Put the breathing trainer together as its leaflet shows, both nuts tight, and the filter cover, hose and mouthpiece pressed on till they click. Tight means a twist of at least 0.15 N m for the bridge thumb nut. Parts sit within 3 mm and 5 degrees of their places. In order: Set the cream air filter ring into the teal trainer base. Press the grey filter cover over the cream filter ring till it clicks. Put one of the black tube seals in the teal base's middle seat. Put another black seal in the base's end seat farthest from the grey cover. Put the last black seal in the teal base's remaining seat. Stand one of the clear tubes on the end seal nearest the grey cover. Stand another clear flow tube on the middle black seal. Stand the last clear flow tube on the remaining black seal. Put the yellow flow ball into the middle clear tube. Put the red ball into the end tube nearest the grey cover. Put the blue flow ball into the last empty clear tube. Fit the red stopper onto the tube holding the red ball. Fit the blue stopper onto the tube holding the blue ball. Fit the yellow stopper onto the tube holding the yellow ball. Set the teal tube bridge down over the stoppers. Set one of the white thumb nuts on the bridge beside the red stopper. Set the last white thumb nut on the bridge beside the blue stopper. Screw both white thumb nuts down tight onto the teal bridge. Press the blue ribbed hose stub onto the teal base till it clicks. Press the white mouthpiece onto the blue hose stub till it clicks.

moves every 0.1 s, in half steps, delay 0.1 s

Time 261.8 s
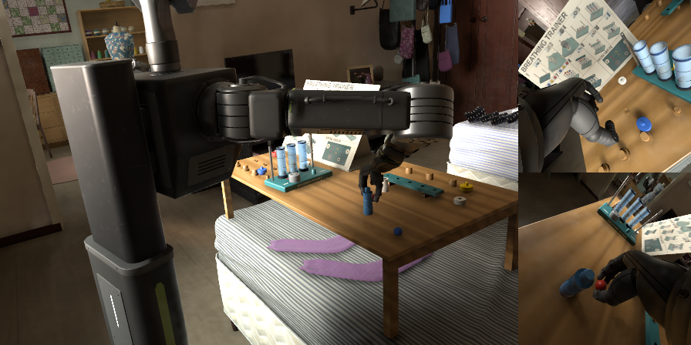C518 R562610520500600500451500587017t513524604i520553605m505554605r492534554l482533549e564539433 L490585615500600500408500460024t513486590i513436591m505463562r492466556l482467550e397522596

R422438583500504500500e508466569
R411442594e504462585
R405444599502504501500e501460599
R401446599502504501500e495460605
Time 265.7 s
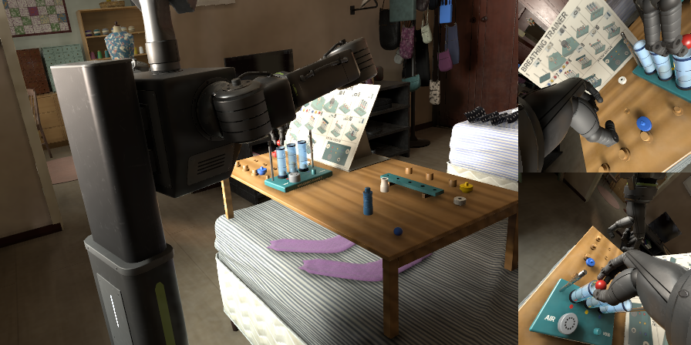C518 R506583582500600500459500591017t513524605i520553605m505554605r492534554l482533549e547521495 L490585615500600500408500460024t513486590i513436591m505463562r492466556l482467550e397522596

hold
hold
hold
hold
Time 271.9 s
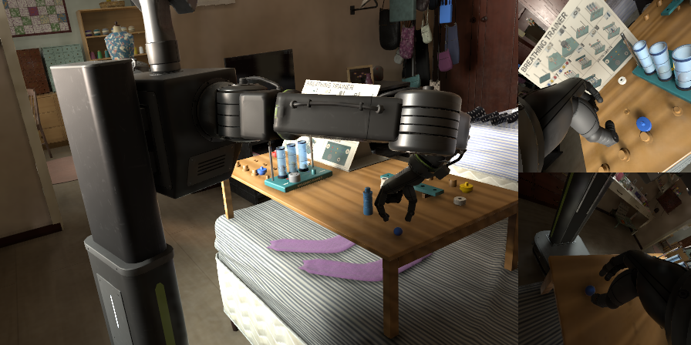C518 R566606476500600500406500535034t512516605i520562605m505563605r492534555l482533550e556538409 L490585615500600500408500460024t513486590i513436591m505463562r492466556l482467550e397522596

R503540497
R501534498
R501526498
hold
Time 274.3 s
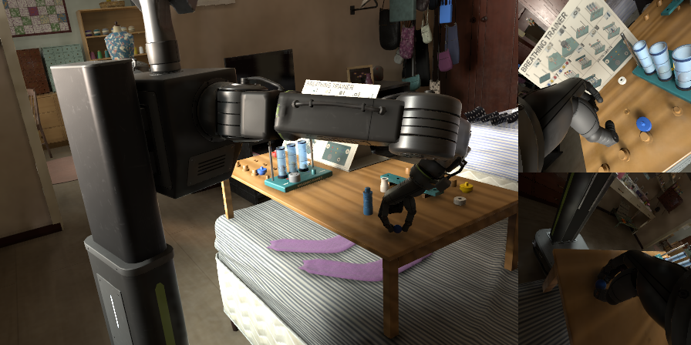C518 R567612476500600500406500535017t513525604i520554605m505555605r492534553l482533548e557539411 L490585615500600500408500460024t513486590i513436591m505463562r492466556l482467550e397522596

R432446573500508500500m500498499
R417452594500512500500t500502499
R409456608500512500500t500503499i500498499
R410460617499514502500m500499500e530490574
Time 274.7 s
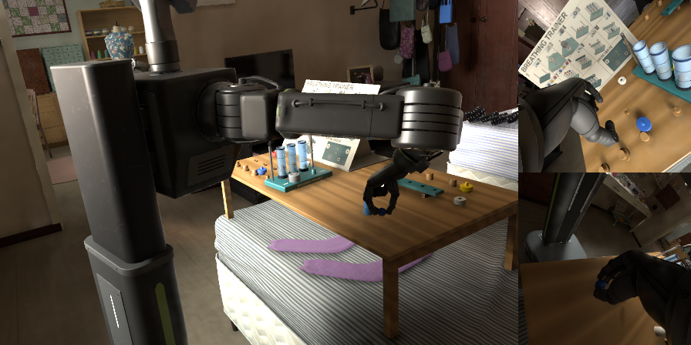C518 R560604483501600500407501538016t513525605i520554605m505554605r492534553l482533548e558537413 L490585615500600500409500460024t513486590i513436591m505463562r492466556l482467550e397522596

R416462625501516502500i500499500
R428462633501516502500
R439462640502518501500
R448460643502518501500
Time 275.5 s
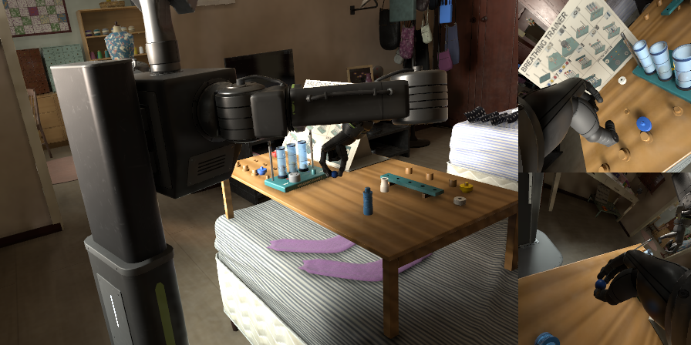C518 R539592526500600499416501554016t513526604i520554605m505555606r492534553l482533548e566533444 L490585615500600500409500460024t513486590i513436591m505463562r492466556l482467550e397522596

R465462650502518499500e476482633
R463462650504516499500e468484634 Le502502501
R465460650504516499500e457486635
R465460648502516499500e447490634
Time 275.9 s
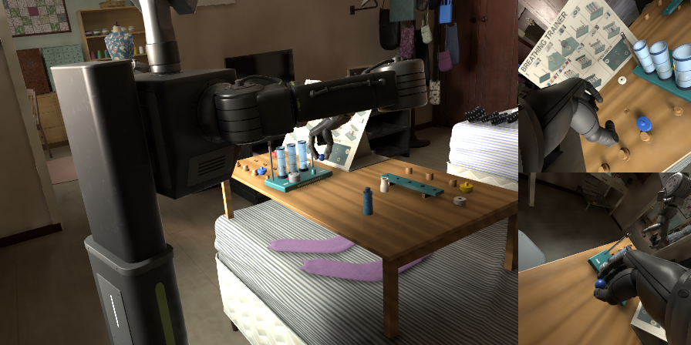C518 R534587549500600499421501561016t513526604i520554605m505555606r492534553l482533548e563531465 L490585615500600500409500460024t513486590i513436591m505463562r492466556l482467550e396523596

R464464646502516499500e435490631
R465464642502516499500e426494626
R467468636502514499500e416502625
R471474623502512499500e411504613
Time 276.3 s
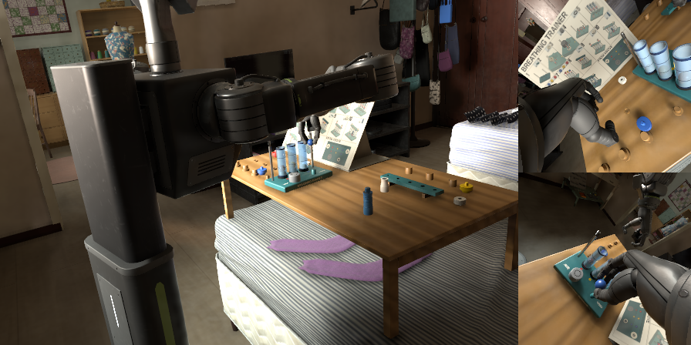C518 R529581572500600499426501567016t513526604i520554605m505555606r492534553l482533548e555529486 L490585615500600500409500460024t513486590i513436591m505463562r492466556l482467550e396523596

R474488605502510499500t501502500m500498499
R481504578
R486516552
R494522527
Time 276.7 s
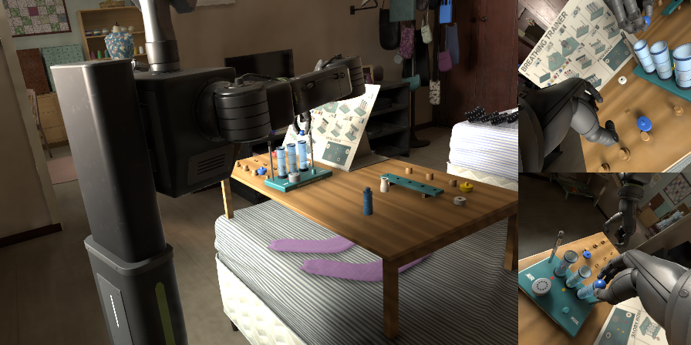C518 R525578590500600499430501571016t513526605i520554605m505554605r492534553l482533548e542530502 L490585616500600500409500460024t513486590i513436591m505463562r492466556l482467550e397522596

R497520511e482526518
R499512502502500501500
hold
hold
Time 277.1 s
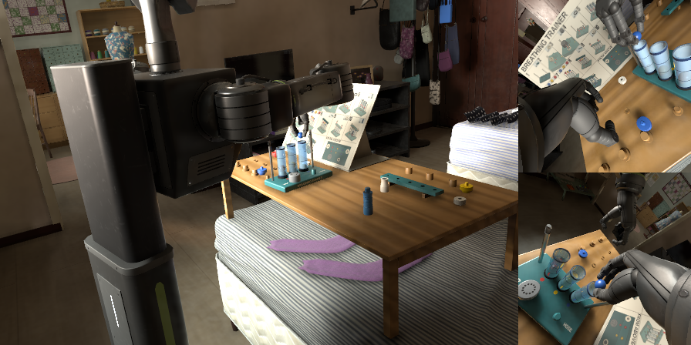C518 R524581594500600500430500571016t513525605i520554605m505554605r492534553l482533548e538533505 L490585615500600500409500460024t513486590i513436591m505463562r492466556l482467550e397523596

hold
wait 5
R500498494
hold
R502498494
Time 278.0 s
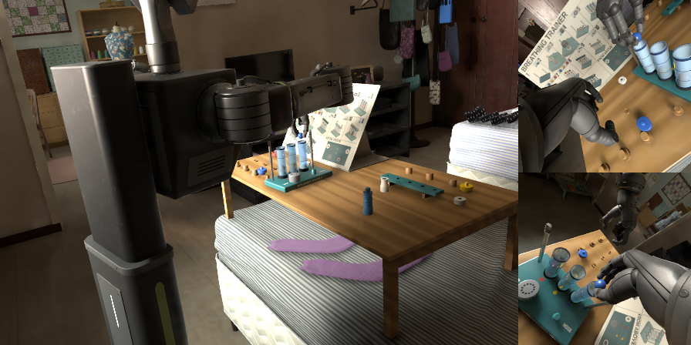C518 R524582594500600500430500571016t513525605i520554605m505554605r492534553l482533548e538534505 L490585616500600500408500460024t513486590i513436591m505463562r492466556l482467550e396523596

hold
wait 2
R499500496
R499502498
R501504498
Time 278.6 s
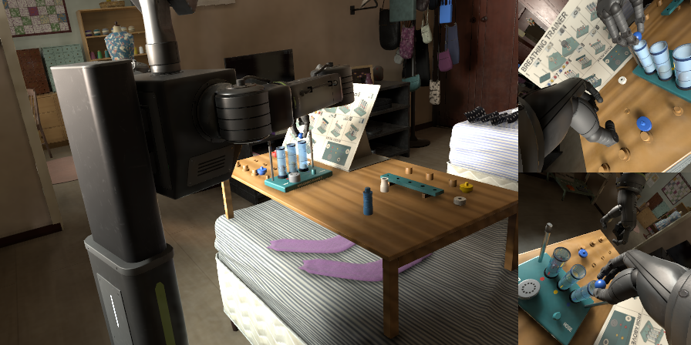C518 R525582594500600500430500571016t513525605i520554605m505554605r492534553l482533548e538534505 L490585616500600500408500460024t513486590i513436591m505463562r492466556l482467550e396523596

R501508498
R501508498
R499510498
R499510496
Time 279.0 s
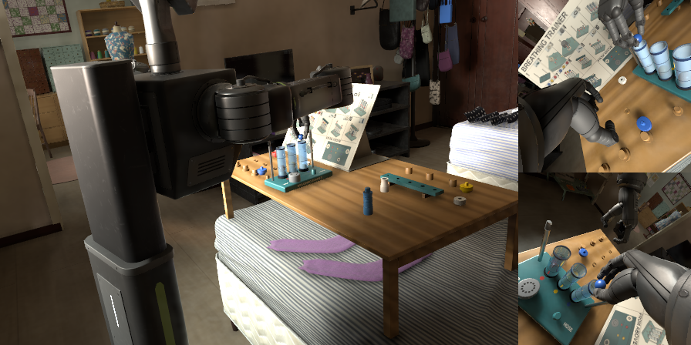C518 R525583594500600500430500571016t513525605i520554605m505554605r492534553l482533548e538534505 L490585616500600500409500460024t513486590i513436591m505463562r492466556l482467550e396523596

hold
Rt499503499m500499500
hold
hold
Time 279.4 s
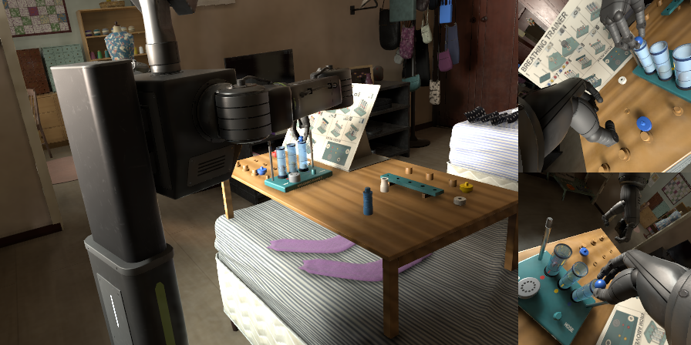C518 R525584594500600500430500571016t513526604i520554605m505555605r492534553l482533548e538535505 L490585615500600500408500460024t513486590i513436591m505463562r492466556l482467550e396523596

hold
Lt500501503i500497504m500500504
Lt501507510i501489511m499496519
Lt502516513i503481513m499477537
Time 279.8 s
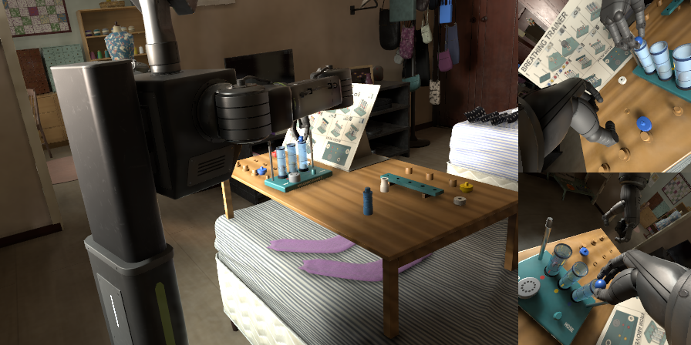C518 R525584594500600500430500571016t513526604i520554605m505555606r492534553l482533548e538535505 L490585616500600500408500460026t513487593i513433595m505463565r492466556l482467550e396523596

Lt501521509i504481507m500457536
Lt499516503i504491502m501454521
Lt498508499i504496499m501472505
Lt498503499m501486500
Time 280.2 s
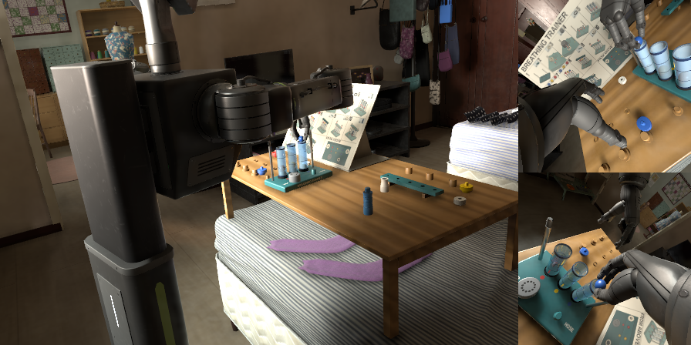C518 R525584594500600500430500571016t513526604i520554605m505555606r492534553l482533548e538535505 L490585616500600500408500460080t514508604i518412605m505419606r492466556l482467550e396523596

hold
Lt500501500
hold
Rt501502500 L501498498t500493501i500501500m500503500
Rt500501500m500499500 L502494507t500488501i500506500m500508500
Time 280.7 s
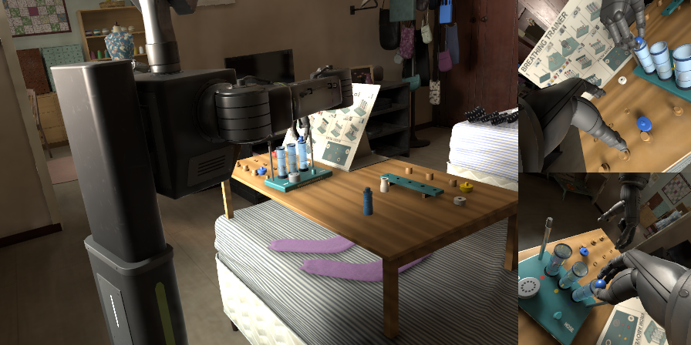C518 R525584594500600500430500571016t513526604i520554605m505555606r492534553l482533548e538535505 L490585616500600500408500460081t513511603i519415605m506411605r492466556l482467550e396523596

R499496498t500499500i500501500m500501500 L507494519502500501500t500488501i501509500m500512500
R499488498t500499500i500502500m500502500 L515502546504498501500m500512500
R499478496t500498500i500503500m500503500 L524516572508496502500t500496499i500508499m500511500e551494511
R508466486500504500500t500497500i500503500m500503500 L530534599511492505500t500496498i500502499m500505500
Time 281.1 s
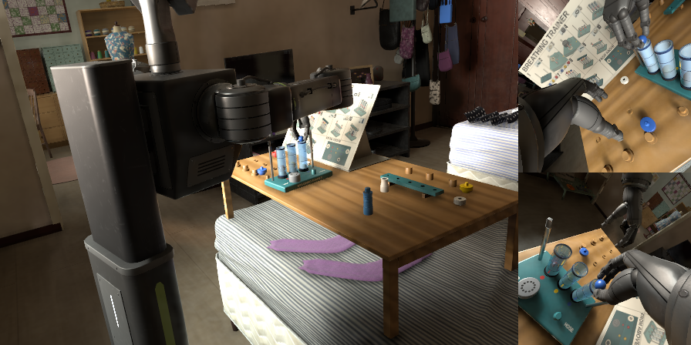C518 R525584594500600500430500571018t513525605i520555605m505556606r492534553l482533548e538535506 L491585618500600500409500460061t513497606i520424606m505423605r492466556l482467550e398523596

R519460470500510500500t500495500i500504500m500504500r500500501l500500501 L538546616515492507500t500498500i500503500m500504500
R540468445500520500500m500502500 L541554627517490507500t500496500i500502500
R558480419500530500500t500497500r500500502l500500501 L542556630519490508500
R574494401500538500500l500500501 L539556620517490507500t500493500i500504500m500503500r500500498l500500498
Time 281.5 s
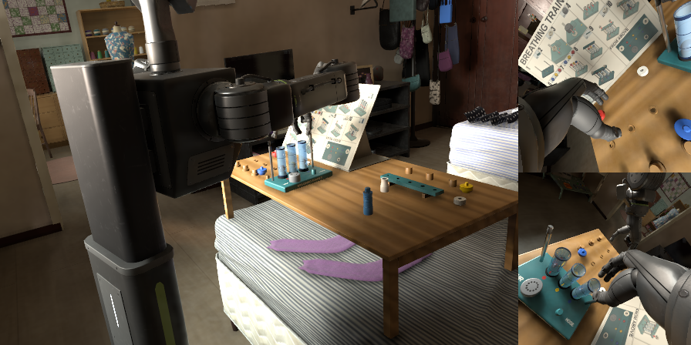C518 R526580592500600500432500573025t513521605i520559605m505560606r492534554l482533548e542531501 L496590633497600505410499457053t513494605i520428605m505429605r492466556l482467550e410524598

R582502389500544500500e586470376 L534554609517492505500t500501500i500500499m500501500r499500500l501500500
R582506387499548502500l500500501e573470376 L528550588513494504500t500501500i500499500r500500501
R580508387499550502500e560470378 L521544567i500499500m500499500r500500501l500500501
R579510390499550502500e547468380 L512536543508496502500
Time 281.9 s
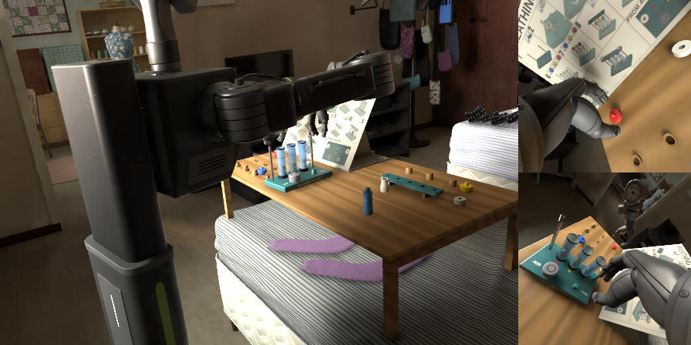C518 R539579576501600500451500587028t512519605i520560605m505560606r492534555l482533550e556527483 L502600653492599512412499452048t513491605i520430605m505431605r491466555l482467550e425531599

R579510392499550502500 L505528525
R576508395499550502500 L503516509
R575508397499550502500 L499508502
R575510397500552500500
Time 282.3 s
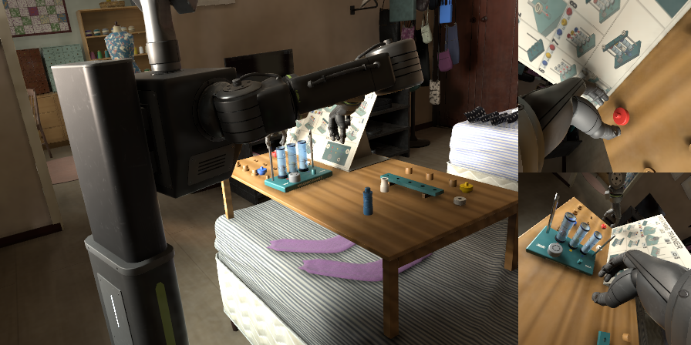C518 R551580560500600501476500597028t512519605i520560605m505560606r492534555l482533550e563522464 L504605659491599515413499451049t513492605i520430605m505430605r492466556l482467550e432537598

R575510397500552500500 L499500498
R578510396498550499500e504490405
R578510396498550499500e499494406
R581508393498550499500e496500405
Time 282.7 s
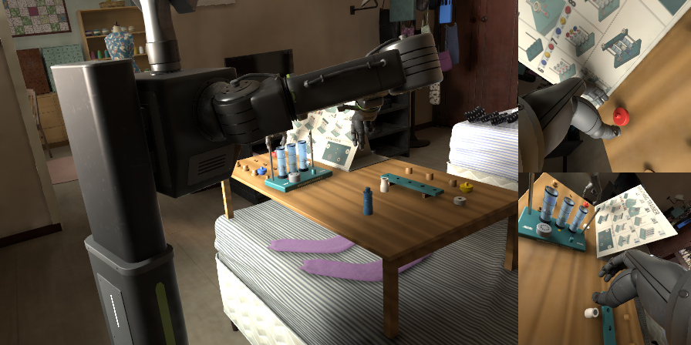C518 R563582544500600501503499600028t512519605i520560605m505560606r492534555l482533550e565520448 L504605659491598515413500451049t513492605i520430605m505430605r492466556l482467550e432537597

R581508393500548500500e492506408
R575510397500544500500
R568510406500538500500
R557508421498530499500
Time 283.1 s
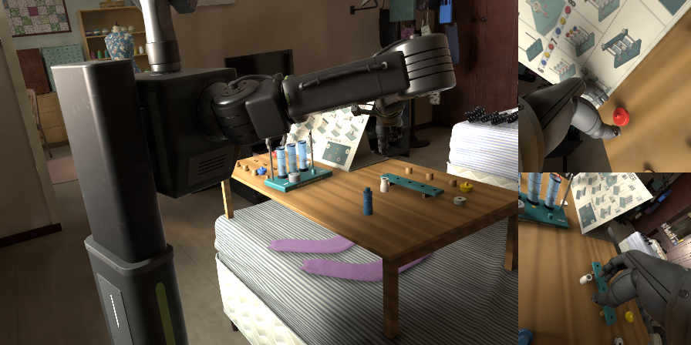C518 R575583528500600501529499596028t512519605i520560605m505560606r492534555l482533550e564520433 L504605659491598515413500451049t513492605i520430605m505430605r492466556l482467550e432537597

R546506437498524499500
R532502455498516499500
R522502469498510499500
R512500483500506500500
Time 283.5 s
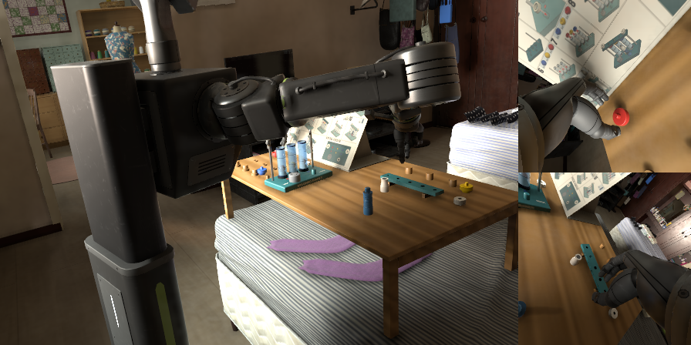C518 R584585517500600500542500591028t512519605i520560605m505560606r492534555l482533550e562523424 L504605659491598515413500451049t513492605i520430605m505430605r492466556l482467550e432537597

hold
hold
hold
hold
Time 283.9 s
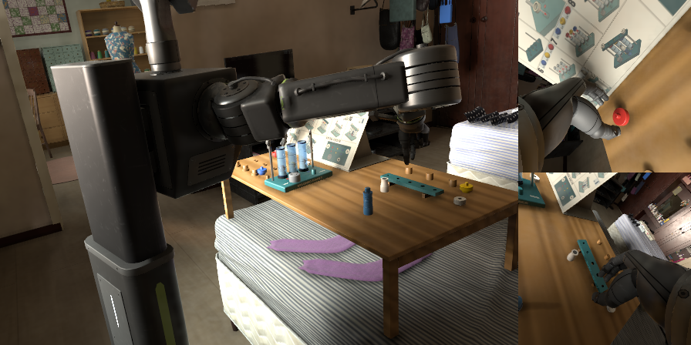C518 R585585515500600500545500590028t512519605i520560605m505560606r492534555l482533550e561523422 L504605659491598515413500451049t513492605i520430605m505430605r492466556l482467550e432537597

hold
hold
R496498501
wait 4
L497510497
L495522494
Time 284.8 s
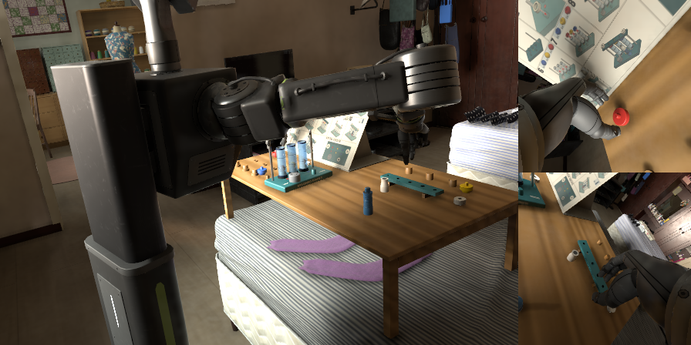C518 R585585515500600500545500590028t512519605i520560605m505560606r492534555l482533550e561523422 L504605659491598515413500451049t513492605i520430605m505430605r492466556l482467550e432537597

L495534494
L495538496
L497534497
L497526497
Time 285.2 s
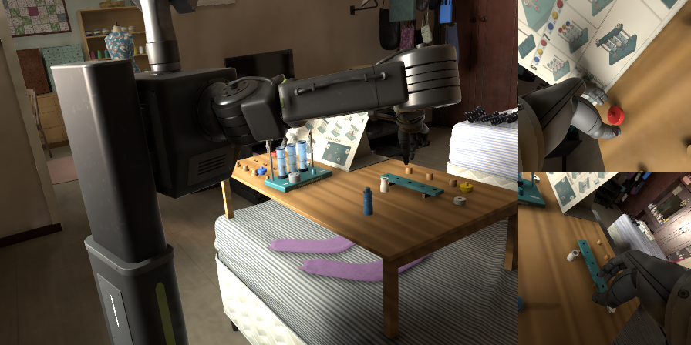C518 R585585515500600500545500590028t512519605i520560605m505560606r492534555l482533550e561523422 L504610659491598515413500451049t513492605i520430605m505430605r492466556l482467550e433540597

L499514498
hold
hold
Lt500498500i500503500m500503500
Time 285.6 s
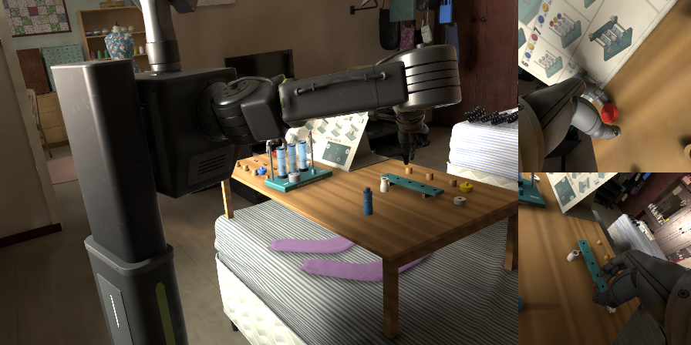C518 R585585515500600500545500590028t512519605i520560605m505560606r492534555l482533550e561523422 L504613659491598515413500451049t513492605i520430605m505430605r492466556l482467550e434542597

Lt500496500i500505500m500505500
Lt500496500i500505500m500505500
Lt500496500i500505500m500505500
Lt500496500i500505500m500505500
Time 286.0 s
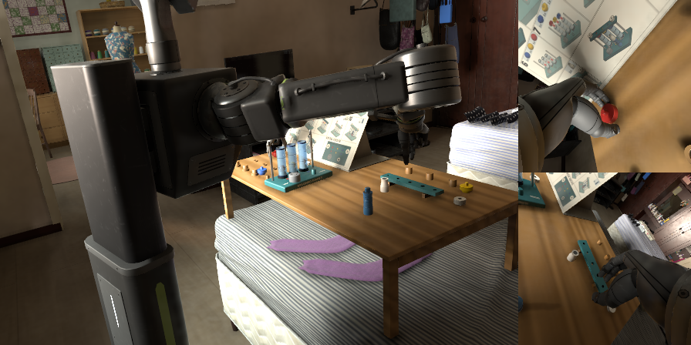C518 R585585515500600500545500590028t512519605i520560605m505560606r492534555l482533550e561523422 L504613659491598515413500451041t513488605i520435605m505435605r492466556l482467550e434542597

Lt500496500i500505500m500505500
Lt500495500i500505500m500505500
Lt500495500i500505500m500505500
Lt500495500i500505500m500505500
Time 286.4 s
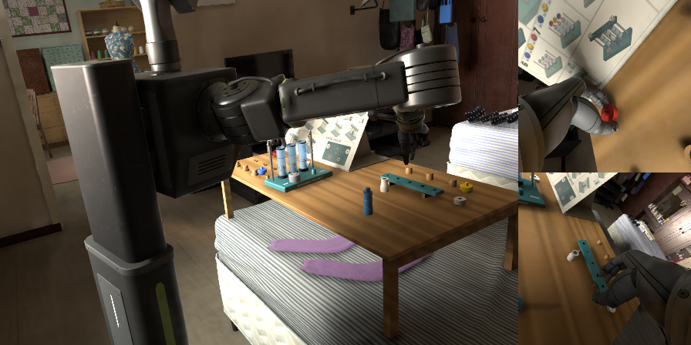C518 R585585515500600500545500590028t512519605i520560605m505560606r492534555l482533550e561523422 L504613659491598515413500451030t513484605i520441605m505441606r492466556l482467550e434542597

Lt500497499i500501500m500501499
Lt500491498i499502499m500503498r500500499l500500499
Lt501486497i499505499m500505498r500500497l501500498
Lt501485497i499507498m500507498
